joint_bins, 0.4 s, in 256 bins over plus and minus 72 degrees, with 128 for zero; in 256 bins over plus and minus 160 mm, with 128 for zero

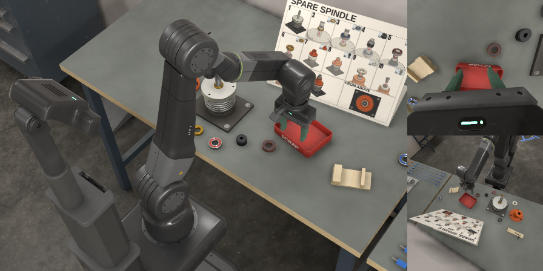R joints 13 27 96 0 58 -12, 461 -155 89, 0 0 -100, 0 100 0, 58. Torso joints 421. Base. Camera -405 -671 1349, 43 45 -78, 64 -77 -9

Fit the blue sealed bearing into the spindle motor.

144 144 97 128 143 112 133 128 128 128 128
